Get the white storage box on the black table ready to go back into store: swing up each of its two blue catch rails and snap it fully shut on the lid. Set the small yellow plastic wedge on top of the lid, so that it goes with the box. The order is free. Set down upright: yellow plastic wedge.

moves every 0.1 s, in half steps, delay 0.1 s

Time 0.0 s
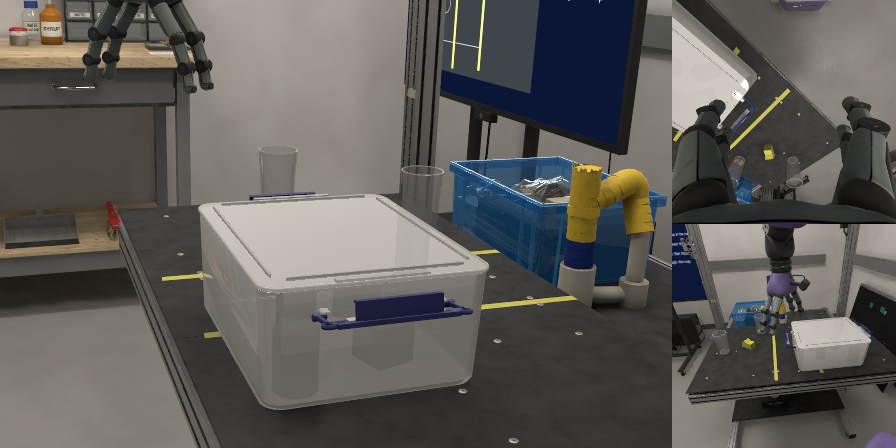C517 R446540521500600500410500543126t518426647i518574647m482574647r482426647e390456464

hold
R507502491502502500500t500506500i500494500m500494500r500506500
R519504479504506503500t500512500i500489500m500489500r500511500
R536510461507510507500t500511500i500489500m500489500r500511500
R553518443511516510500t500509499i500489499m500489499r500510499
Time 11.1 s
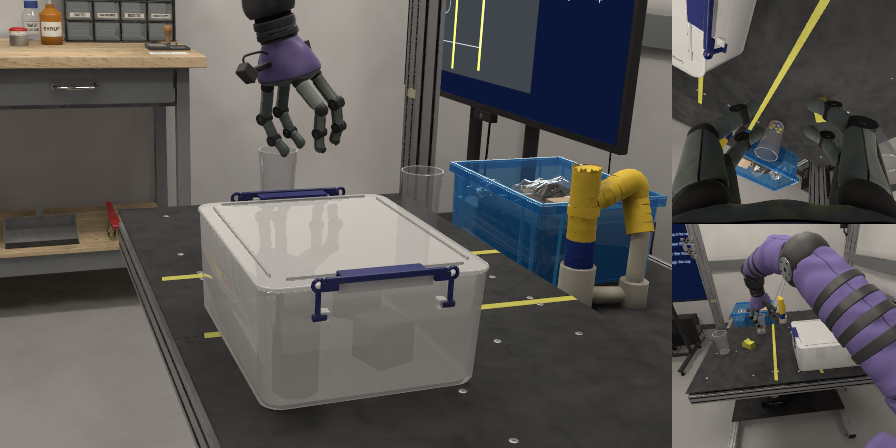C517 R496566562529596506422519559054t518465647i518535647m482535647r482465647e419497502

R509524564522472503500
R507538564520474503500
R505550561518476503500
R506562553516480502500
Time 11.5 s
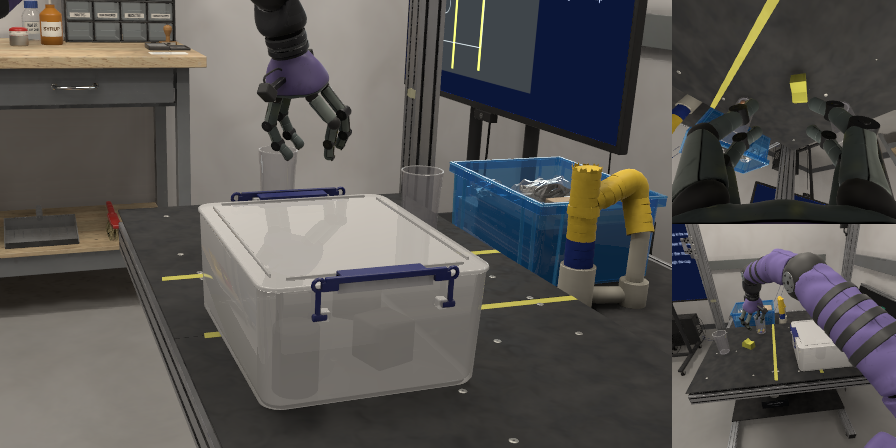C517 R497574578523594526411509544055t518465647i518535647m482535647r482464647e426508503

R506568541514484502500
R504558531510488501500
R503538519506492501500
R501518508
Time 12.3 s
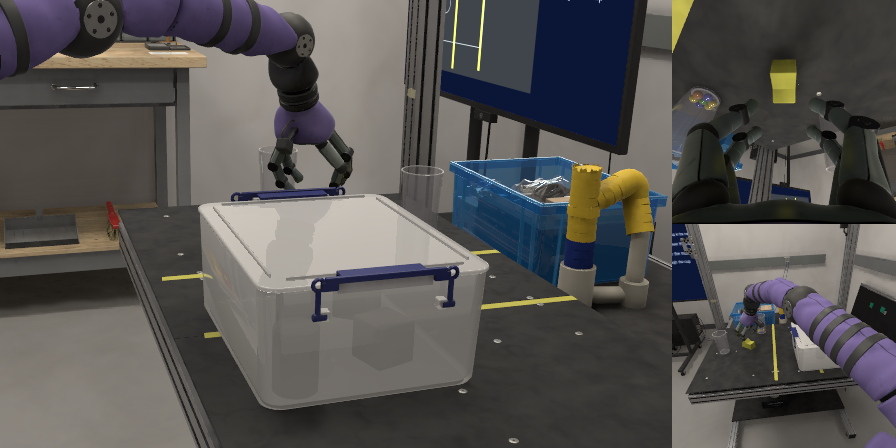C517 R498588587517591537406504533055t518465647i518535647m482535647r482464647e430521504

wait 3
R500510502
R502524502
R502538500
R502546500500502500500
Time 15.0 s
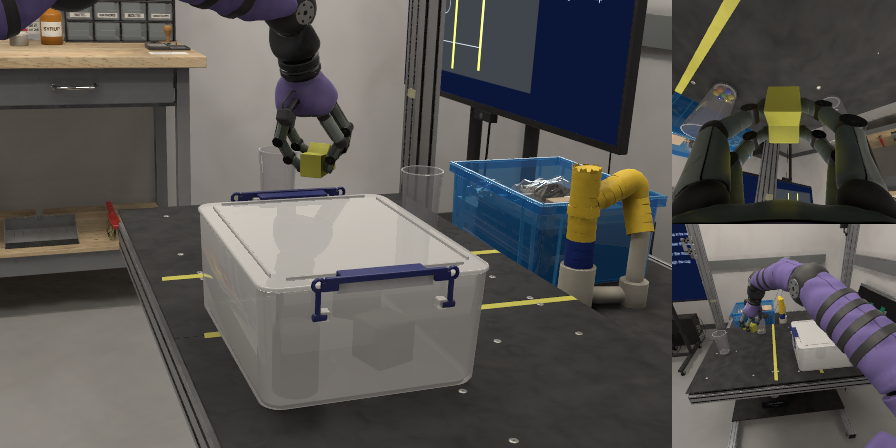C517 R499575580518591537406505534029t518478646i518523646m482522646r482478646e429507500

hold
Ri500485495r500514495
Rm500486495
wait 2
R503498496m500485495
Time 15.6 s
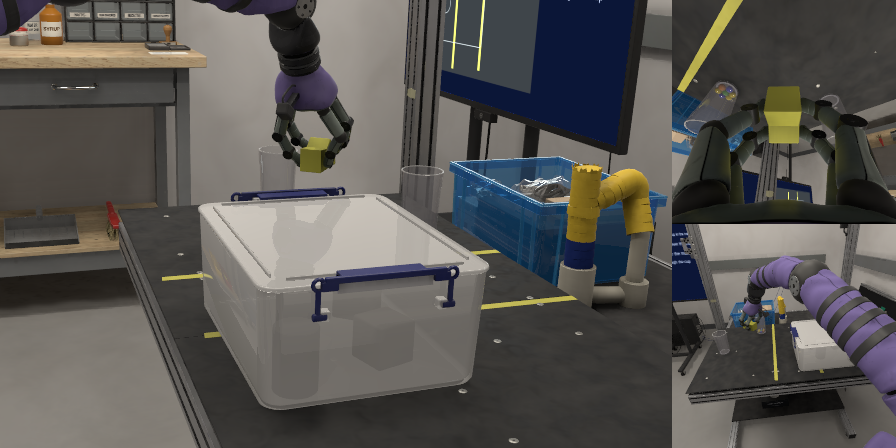C517 R499574580518591537406505534029t518478646i518523646m482522646r482478646e429506499

hold
hold
hold
R500492484500502500500
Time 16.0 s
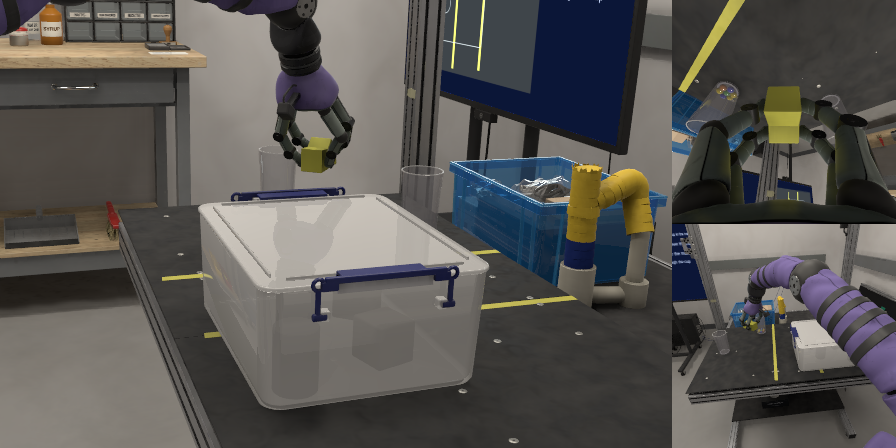C517 R499574580518591537406505534029t518478646i518523646m482522646r482478646e429506499

R501484464500504500500
R502472444500508500500
R501466427500510500500
R502462415500512500500
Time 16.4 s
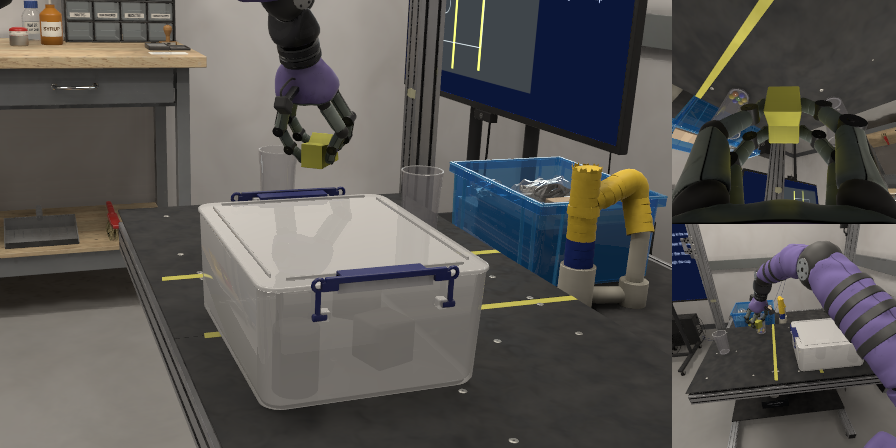C517 R500568565520591536409505540029t518478646i518523646m482522646r482478646e427493492

R503460410500512500500
R504466408500512502500
R504472404500514502500
R504482402500514500500
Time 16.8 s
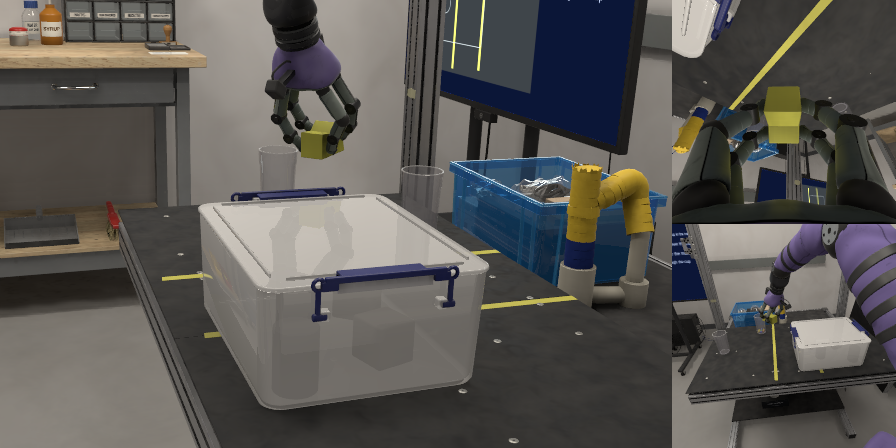C517 R501561545524591534413504550029t518478646i518523646m482522646r482478646e422479479

R502490401500512500500
R501494401500512502500
R504498402500512502500
R507500400498512500500
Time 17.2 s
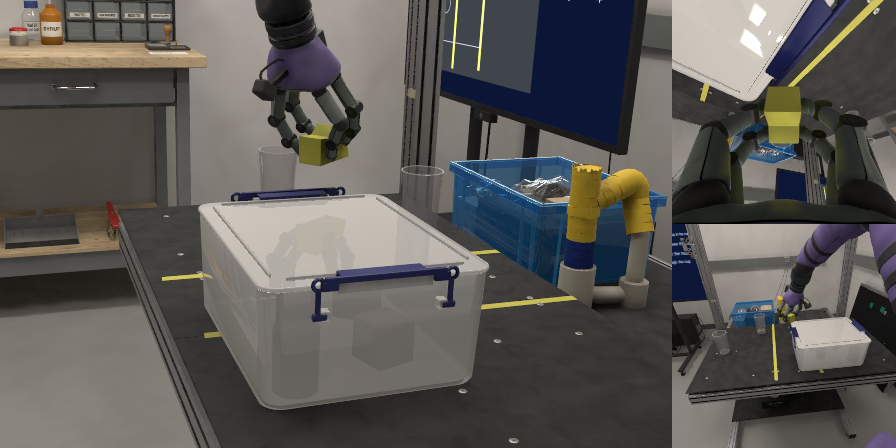C517 R501560525526591532417504556029t518478646i518523646m482522646r482478646e418470467

R507500398498512500500
R506500402500514502500e485480463
R504498404500514502500e485482465
R502498403500512500500e485484463
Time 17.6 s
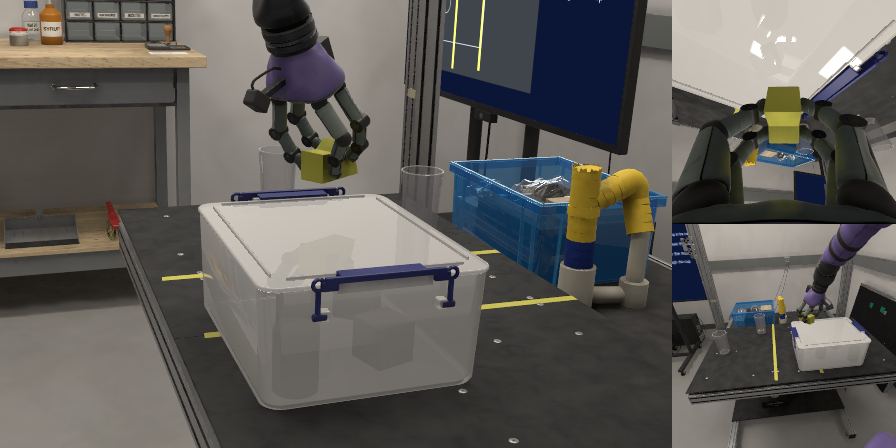C517 R502560500529591529424504565029t518478646i518523646m482522646r482478646e415466458

R504502406500512500500
R503518424500510502500
R502532444500508502500
R503538466498504500500
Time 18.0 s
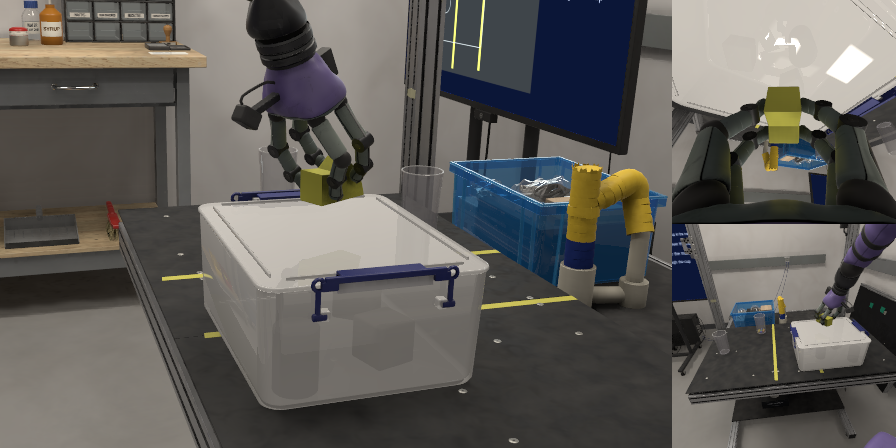C517 R503564486531591527429503570029t518478646i518523646m482522646r482478646e415464452

R500534486
R498526498
R500520500
R500510500
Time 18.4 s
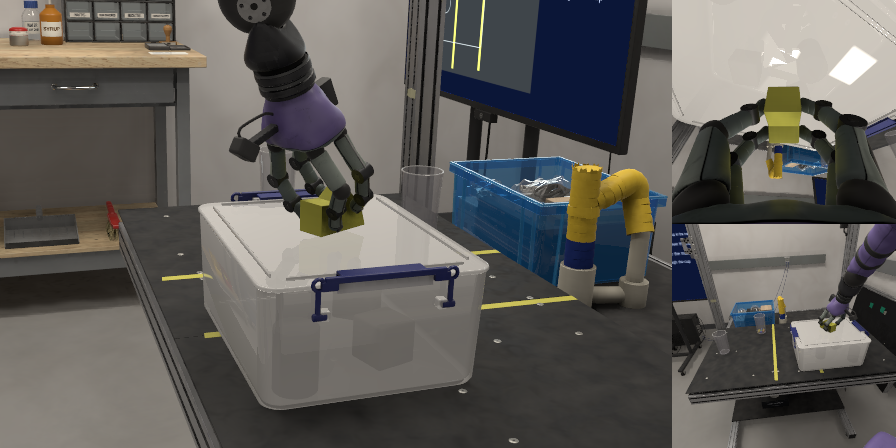C517 R503571484531591527429504570029t518478646i518523646m482522646r482478646e418466451

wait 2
R500500500
hold
R500500502
hold
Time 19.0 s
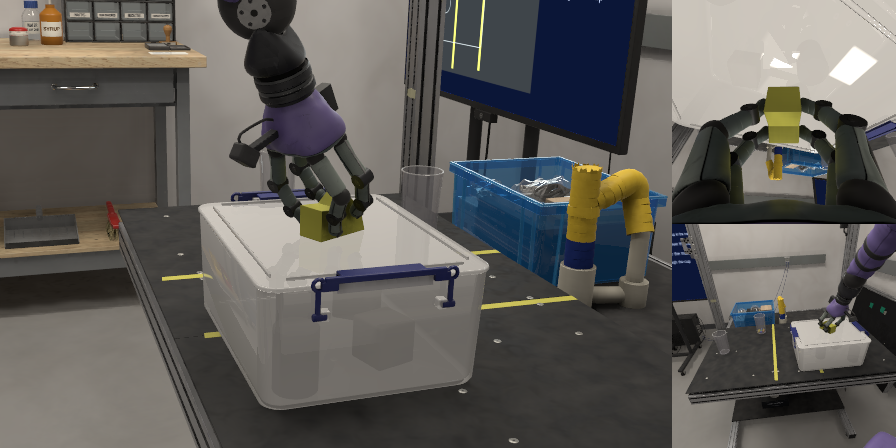C517 R503571484531591526429504570029t518478646i518523646m482522646r482478646e418466451

hold
hold
R498500498
Rt500508497i500488496m500488496r500511497
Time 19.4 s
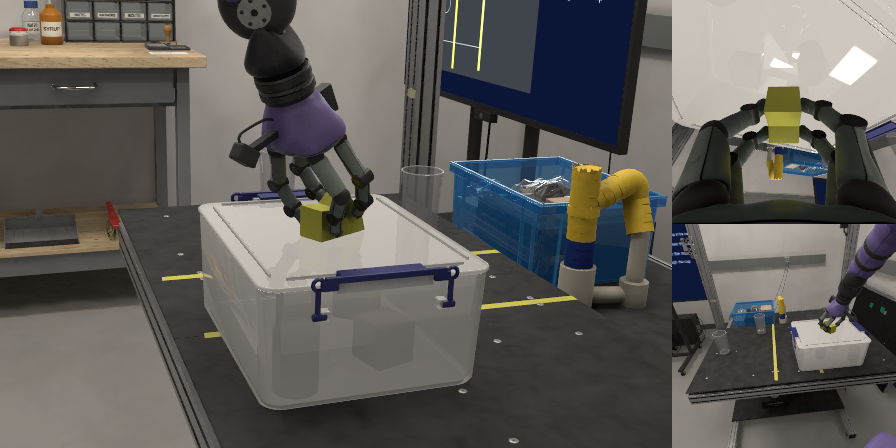C517 R503571484531591526429504571029t518478646i518523646m482522646r482477646e418466451

R500500502t500503499i500496499m500496499r500504499
R500500502t500499500i500501500m500501500r500499500
Rt500499500i500501500m500501500r500499500
Rt500498500i500502500m500502500r500498500
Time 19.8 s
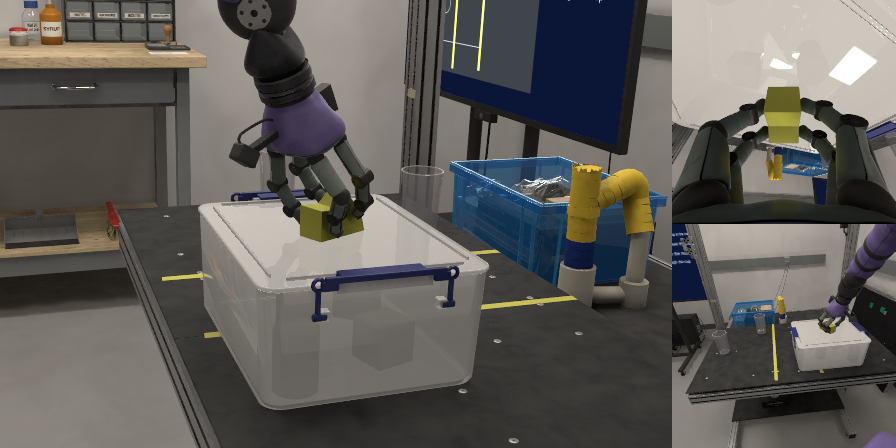C517 R503571484531591526429504570032t518476646i518524646m482524646r482476646e418466451

R500500500t500498500i500502500m500502500r500498500
Rt500494500i500506500m500506500r500494500
Rt500490500i500510500m500510500r500491500
Rr500492500
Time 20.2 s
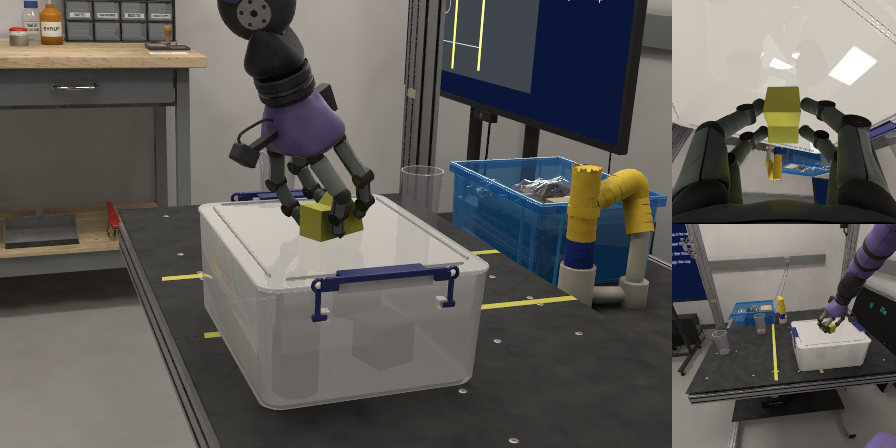C517 R503571485531591526429504570043t518470646i518529647m482529646r482471646e418466451

hold
hold
hold
R500498498t500497500i500503500m500503500r500497500
R500486498t500493500i500507500m500507500r500492500
